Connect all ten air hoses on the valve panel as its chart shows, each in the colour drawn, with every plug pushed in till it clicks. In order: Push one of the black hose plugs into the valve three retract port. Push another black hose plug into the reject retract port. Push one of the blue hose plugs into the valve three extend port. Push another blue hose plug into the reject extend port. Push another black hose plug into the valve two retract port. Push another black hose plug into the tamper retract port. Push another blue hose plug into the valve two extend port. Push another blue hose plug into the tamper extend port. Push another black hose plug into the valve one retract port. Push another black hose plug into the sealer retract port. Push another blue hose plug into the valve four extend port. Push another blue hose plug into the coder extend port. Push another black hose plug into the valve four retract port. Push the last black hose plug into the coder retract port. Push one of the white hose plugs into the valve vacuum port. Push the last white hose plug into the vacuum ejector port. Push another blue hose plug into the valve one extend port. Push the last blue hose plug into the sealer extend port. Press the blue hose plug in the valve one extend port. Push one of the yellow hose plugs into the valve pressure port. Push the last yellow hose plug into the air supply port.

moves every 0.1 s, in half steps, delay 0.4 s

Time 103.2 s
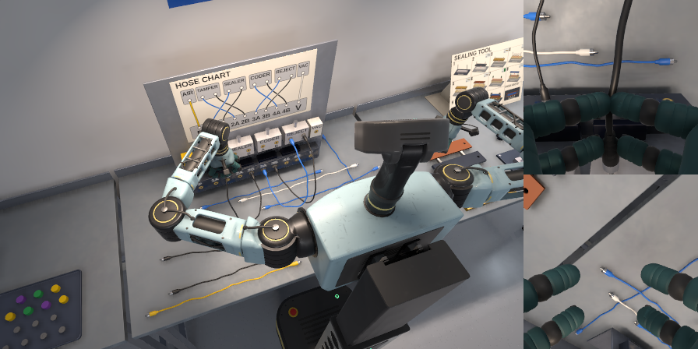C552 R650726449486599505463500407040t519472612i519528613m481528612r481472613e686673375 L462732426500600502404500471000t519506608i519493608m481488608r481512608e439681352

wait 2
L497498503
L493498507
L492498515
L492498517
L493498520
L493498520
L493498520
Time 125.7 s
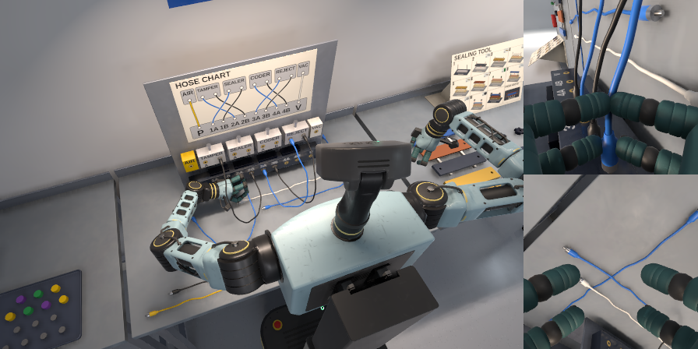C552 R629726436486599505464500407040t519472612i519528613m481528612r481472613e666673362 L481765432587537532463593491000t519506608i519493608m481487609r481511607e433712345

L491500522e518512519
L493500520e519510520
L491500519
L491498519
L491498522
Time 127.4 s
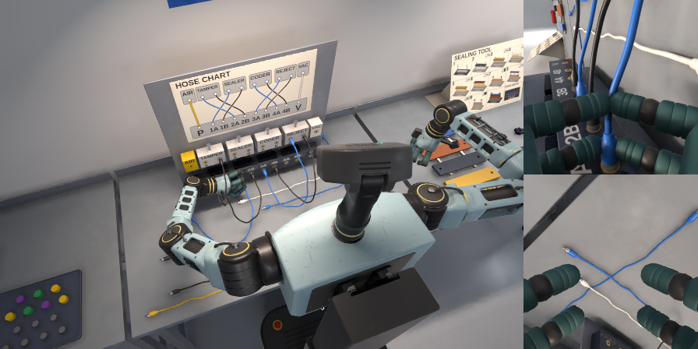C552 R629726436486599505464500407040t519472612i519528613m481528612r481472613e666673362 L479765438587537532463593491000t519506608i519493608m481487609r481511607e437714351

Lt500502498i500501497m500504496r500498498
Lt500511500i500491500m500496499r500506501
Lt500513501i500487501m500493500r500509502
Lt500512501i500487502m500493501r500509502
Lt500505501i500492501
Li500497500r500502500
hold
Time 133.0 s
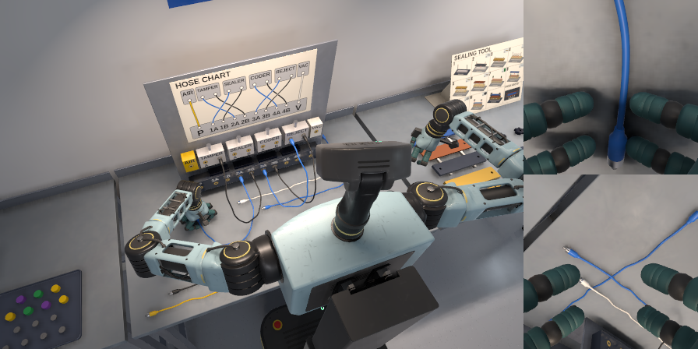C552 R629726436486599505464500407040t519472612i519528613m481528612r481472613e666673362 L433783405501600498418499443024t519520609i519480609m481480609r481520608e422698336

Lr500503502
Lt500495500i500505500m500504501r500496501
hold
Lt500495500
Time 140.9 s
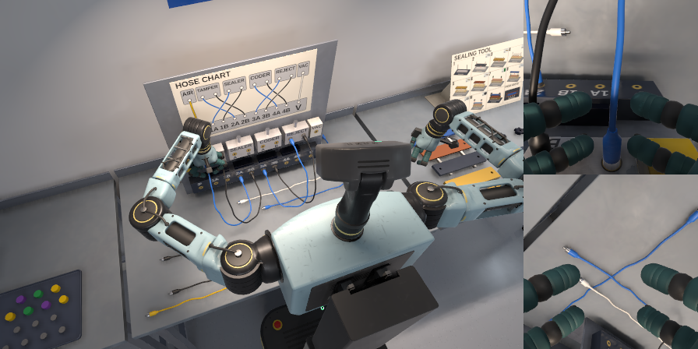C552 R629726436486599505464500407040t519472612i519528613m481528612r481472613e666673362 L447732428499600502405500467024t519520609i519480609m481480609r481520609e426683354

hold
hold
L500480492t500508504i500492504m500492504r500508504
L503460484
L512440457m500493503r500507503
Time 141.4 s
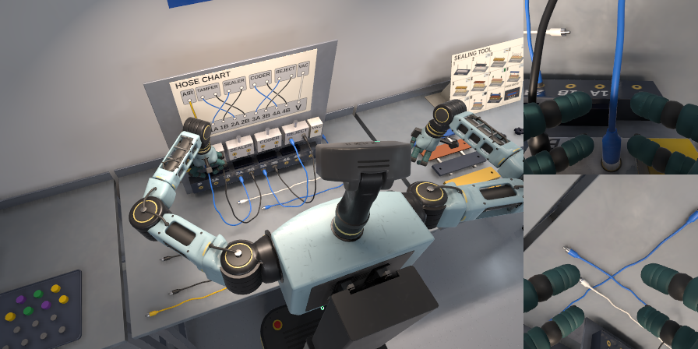C552 R629726436486599505464500407040t519472612i519528613m481528612r481472613e666673362 L447732428499600502405500467024t519520609i519480609m481480609r481520609e426683353

L526436429500502500500
L552452401499516499500
L580476387499536499500
L608508392497560500500e487504470
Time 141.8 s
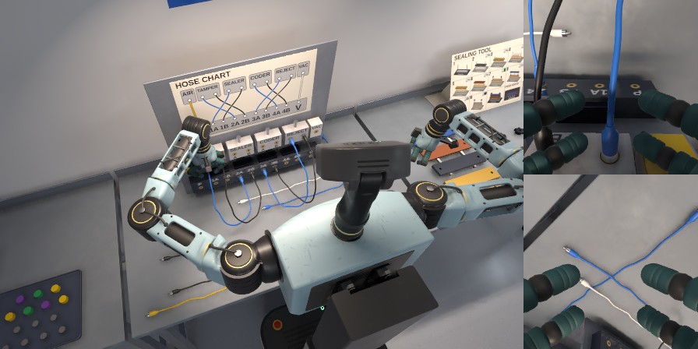C552 R629726436486599505464500407040t519472612i519528613m481528612r481472613e666673362 L447729427499600502406500467035t519526612i519475612m481475612r481525612e426682353

L627532410496578499500e498508496
L638550428494590500500
L643560440494594497500
L642570444496598499500
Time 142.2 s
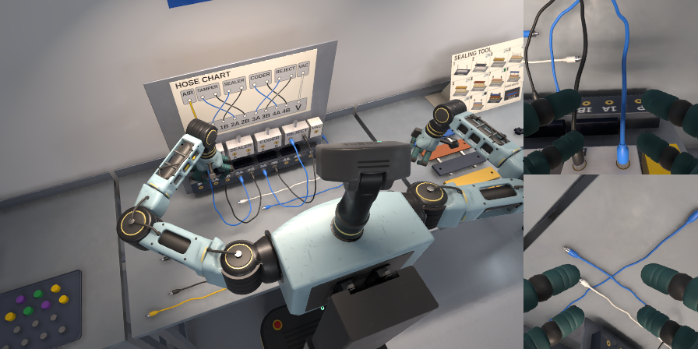C552 R629726436486599505464500407040t519472612i519528613m481528612r481472613e666673362 L456721413499600503403500477040t519528613i519472613m481472613r481528613e422680345

L640580446496598499500
L638592449496596499500
L635602452496594499500
L631608456499592499500
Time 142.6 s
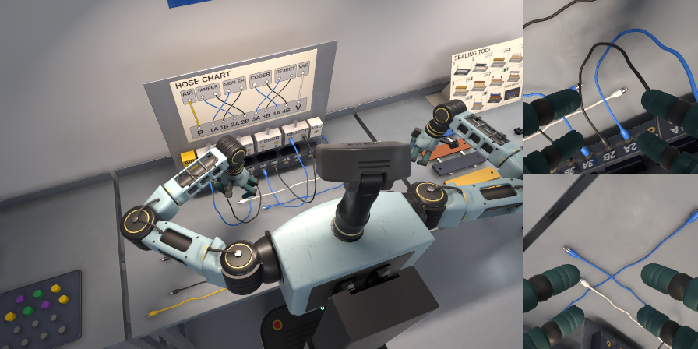C552 R629726436486599505464500407040t519472612i519528613m481528612r481472613e666673362 L477729402499600502403499524040t519528613i519472613m481472613r481528613e423682347

L627614461499590499500
L623614462501586499500
L616610464501582499500e591550558
L596592468501568499500
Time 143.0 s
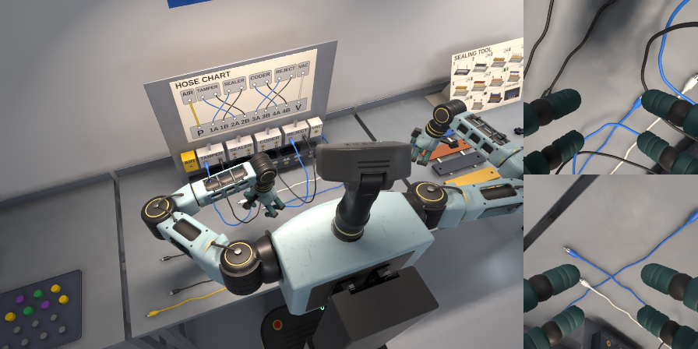C552 R629726436486599505464500407040t519472612i519528613m481528612r481472613e666673362 L499743395499600499428499569040t519528613i519472613m481472613r481528613e431689358

L572570474501552499500
L543542482501532499500
hold
hold
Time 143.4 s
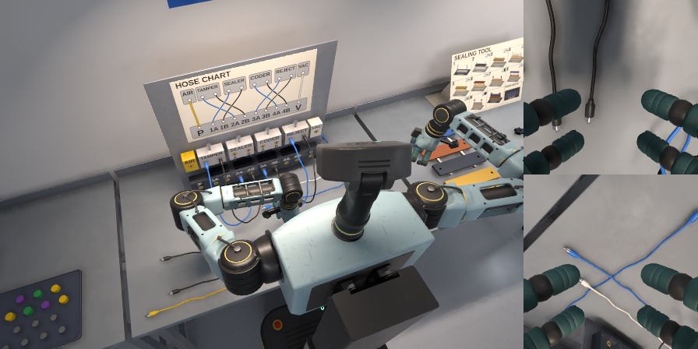C552 R629726436486599505464500407040t519472612i519528613m481528612r481472613e666673362 L518761390498600499467500594040t519528613i519472613m481472613r481528613e444699369

hold
L500500497
hold
L500508497500498500500t500498497i500502497m500502497r500498497
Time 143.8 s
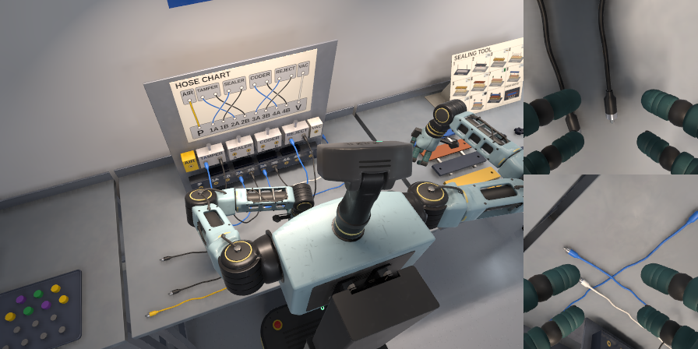C552 R629726436486599505464500407040t519472612i519528613m481528612r481472613e666673362 L526768387498600500485500599040t519528613i519472613m481472613r481528613e452702373

L497522497500494500500
L496540496500490500500t500498497i500502497m500502497r500498497
L493558496500486500500t500497498i500503498m500503498r500497498
L493562496500486500500t500496499i500504499m500504499r500496499
L494558495t500495499i500505499m500504499r500496499
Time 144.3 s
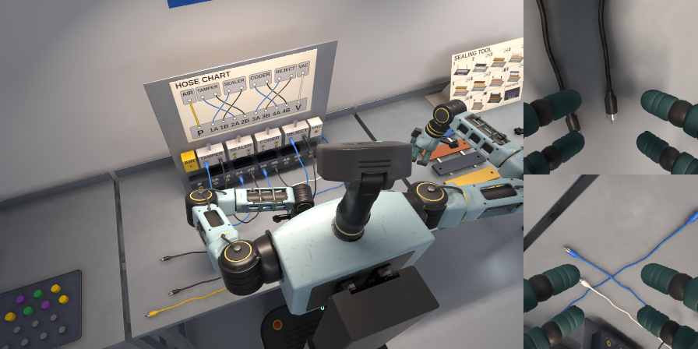C552 R629726436486599505464500407040t519472612i519528613m481528612r481472613e666673362 L526769387498600500485500599038t519527611i519473611m481473612r481527612e452703373

L497548497500494500500t500495500i500505500m500505500r500495500
L498540496t500495500i500505500m500505500r500495500
L499530499t500495500i500505500m500505500r500495500
Lt500495500i500505500m500505500r500495500
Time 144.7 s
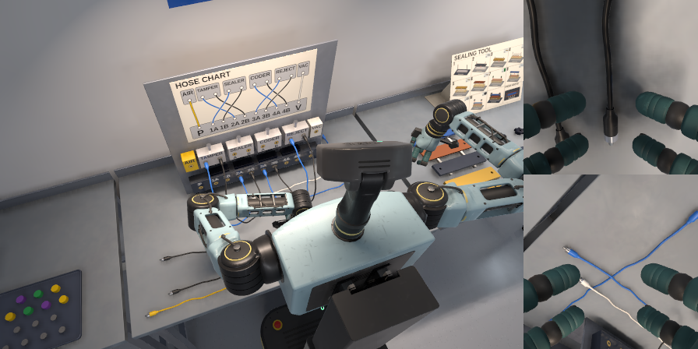C552 R629726436486599505464500407040t519472612i519528613m481528612r481472613e666673362 L525777387498600499478500597030t519523609i519477609m481476609r481524609e453706372

Lt500495500i500505500m500505500r500495500
Lt500495500i500505500m500504501r500496501
Lt500495500i500505500m500504501r500496501
Lt500496500m500499501r500501501
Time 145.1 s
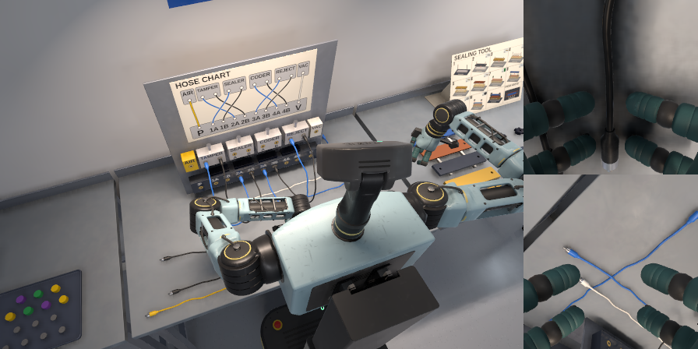C552 R629726436486599505464500407040t519472612i519528613m481528612r481472613e666673362 L525783387498600499476500597020t519517609i519482609m481481609r481519609e454709370

Lt500496501i500504501
Lt500496501i500504501
Lt500496501i500504501
Lt500495500i500504500
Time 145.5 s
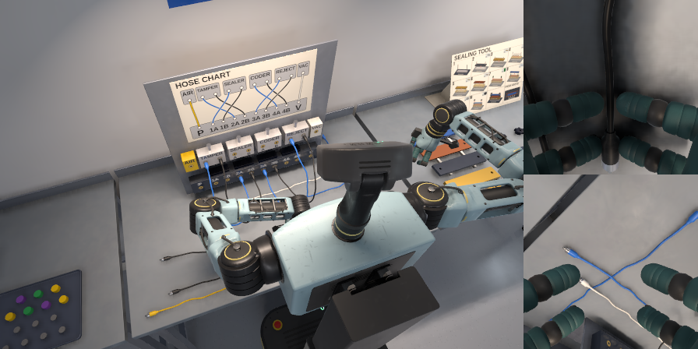C552 R629726436486599505464500407040t519472612i519528613m481528612r481472613e666673362 L525783387499600499476500597006t519510608i519488608m481487608r481513608e454709370

Lt500499499i500502499m500502500r500498500
Lt500496496i500508495m500508496r500492496
L498504496t500493493i500512490m500512492r500488492
L498484496t500492493i500513490m500512492r500488492
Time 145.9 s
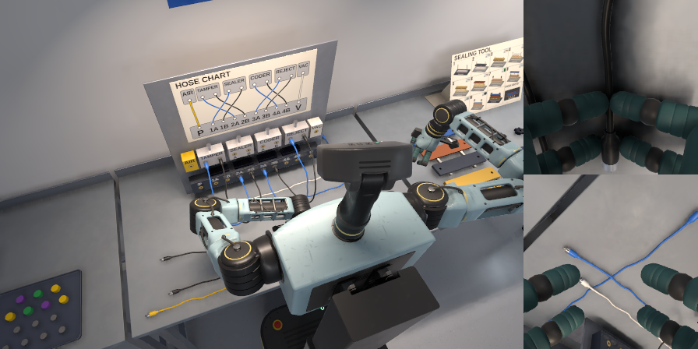C552 R629726436486599505464500407040t519472612i519528613m481528612r481472613e666673362 L525783387498600499476500597000t519507609i519491609m481486608r481514608e454709370

L500462494499498499500t500492494
L503436484490486496500
L507426471480470493500
L509436454470450486500
L507452442459436479500
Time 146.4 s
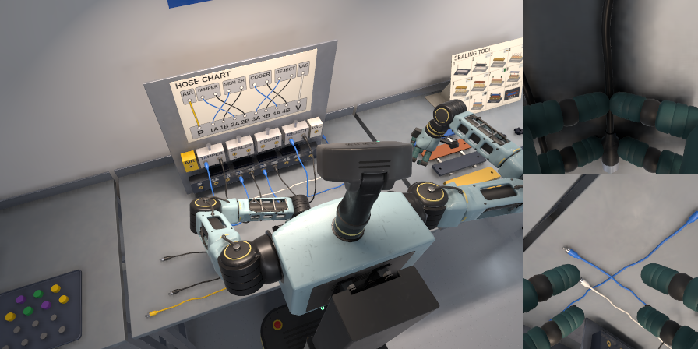C552 R629726436486599505464500407040t519472612i519528613m481528612r481472613e666673362 L525784387498600499476500597000t519506608i519492608m481488607r481512607e454709370

L482470433456430474500
L450478430457428470500
L406484434464434468500
L369488439469442469500
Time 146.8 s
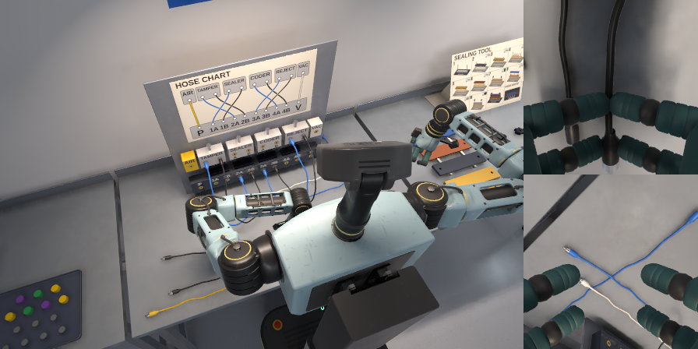C552 R629726436486599505464500407040t519472612i519528613m481528612r481472613e666673362 L526775384501600493468507594000t519506608i519492608m481488607r481512607e451707370

L346492444474450472500
L336496449479456473500
L333496452483458474500
L332496454486460474500
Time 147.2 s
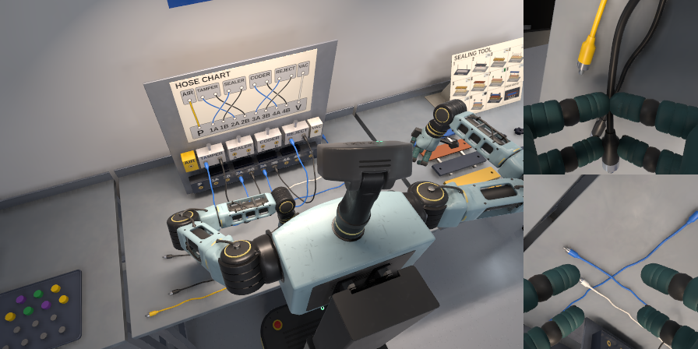C552 R629726436485599505464500407040t519472612i519528613m481528612r481472613e666673362 L523769374521595476439532572000t519506608i519492608m481488607r481512607e438709356

L330496452487460475500
L331496455489460474500
L330496465490458472500
L332494483493454469500
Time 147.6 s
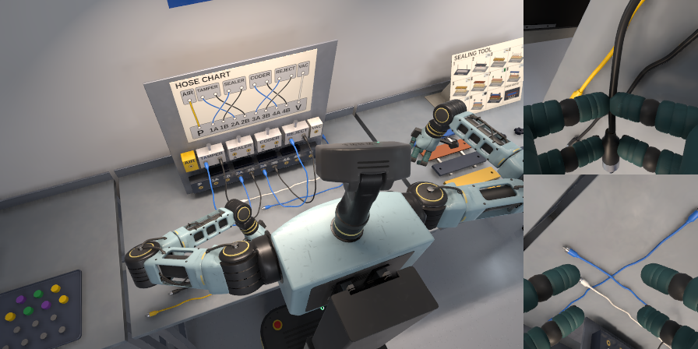C552 R629726436486599505464500407040t519472612i519528613m481528612r481472613e666673362 L497768365545585473428553545000t519506608i519492608m481488607r481512608e421699327

L353492529494450465500
L381490576497446462500
L420488619499446462500
L451488647501450466500e500554575
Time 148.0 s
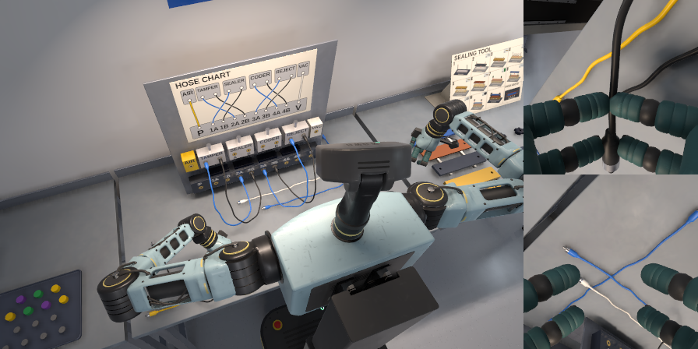C552 R629726436486599505464500407040t519472612i519528613m481528612r481472613e666673362 L471767358563575480429566525000t519506608i519492608m481488607r481512608e418686307

L473488659503452467500e503558589
L486488665504454469500
L500490664507458471500
L518492662509464475500e530574581
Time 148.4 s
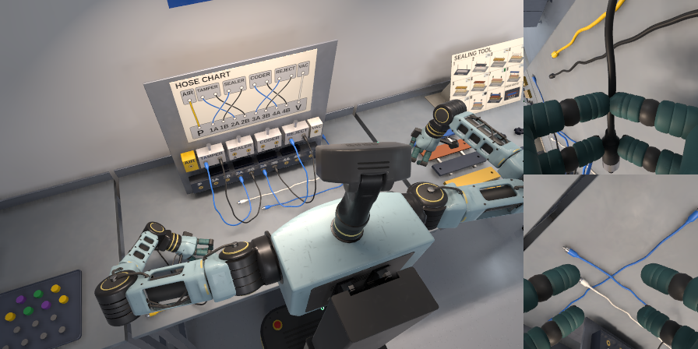C552 R629726436486599505464500407040t519472612i519528613m481528612r481472613e666673362 L450765366580560498440580505000t519506608i519493608m481488607r481512608e418686307

L550500653508474483500e541580572
L581506640504482490500e546580568
L600510625
L605510611
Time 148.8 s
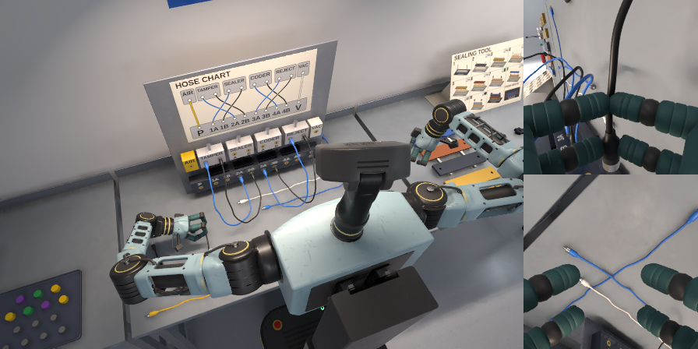C552 R629726436486599505464500407040t519472612i519528613m481528612r481472613e666673362 L446763392587545520455589493000t519506608i519493608m481488607r481512608e419696321

L594506587
L575504563
L547500537
hold
